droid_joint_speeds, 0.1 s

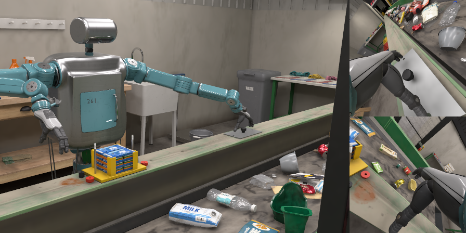R joints 71 90 -68 126 -119 62 -139, 432 -406 152, 1 -9 -100, 100 0 1, 96, tips 14 -34 110, 22 129 108, 4 126 111. L joints 61 60 -51 32 40 -64 71, 439 759 21, 1 0 -100, 1 -100 0, 96, tips 15 36 107, 21 -129 107, 4 -130 109. Torso joints 355. Base. Camera 1644 -1040 593, -68 70 -23, 71 70 3

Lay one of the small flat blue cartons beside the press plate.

[0.00, 0.00, 0.00, 0.00, 0.00, 0.00, 0.00, 0.00, 0.001, -0.010, -0.014, 0.000, 0.000, 0.000, 0.000, 0.000, 0.000, 0.00, 0.00, 0.00, 0.00, 0.00, 0.00, 0.00, 0.00, 0.000, 0.000, 0.000, 0.000, 0.000, 0.000, 0.000, 0.000, 0.000, 0.000, 0.000, 0.000, 0.00]
